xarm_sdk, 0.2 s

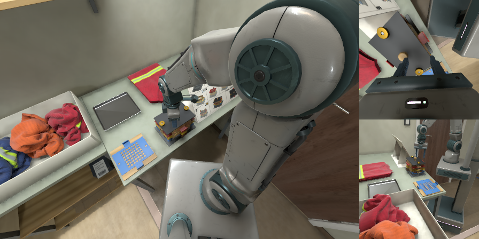R 332 218 168, 0 0 -100, -98 -21 0, 57. Base. Head 6 57. Camera -7 157 703, 54 5 -84, 10 -100 0
arm.set_servo_cartesian([332.1, 218.0, 168.2, -179.8, -0.3, -77.9])
arm.set_gripper_position(439)
base.move(0.0, 0.0, 0.0)
head.move(5.7, 57.3)

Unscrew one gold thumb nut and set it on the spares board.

arm.set_servo_cartesian([330.8, 232.8, 166.8, -179.9, 0.0, -86.9])
arm.set_gripper_position(408)
base.move(-0.1, 0.0, 0.0)
